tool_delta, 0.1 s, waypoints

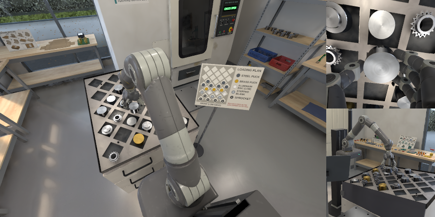R -221 663 626, -5 99 10, -97 -7 22, 68, tips 0 -45 176, 30 35 178, 0 47 179, -30 35 177. Base. Head -27 48. Camera 798, 0 74 67, 100 0 0

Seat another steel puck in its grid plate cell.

R448491496500499500485t500530492i500487496m500479497r500488497 B500500501 E503498
